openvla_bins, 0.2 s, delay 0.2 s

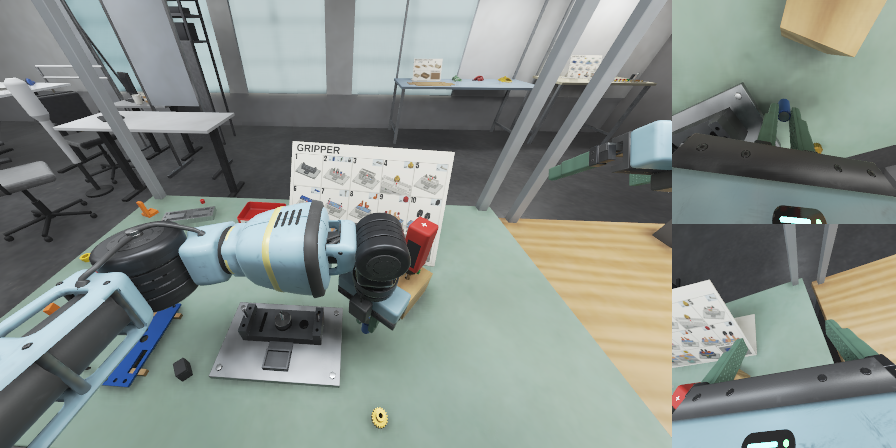R 423 -78 360, 10 8 99, 99 10 -11, 110. L 61 190 438, 0 77 64, 77 41 -49, 17. Base. Head 0 40. Camera 487, 0 -76 -64

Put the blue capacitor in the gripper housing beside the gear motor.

128 128 128 128 128 128 255 128 104 109 128 128 128 0 128 128 128 128 128
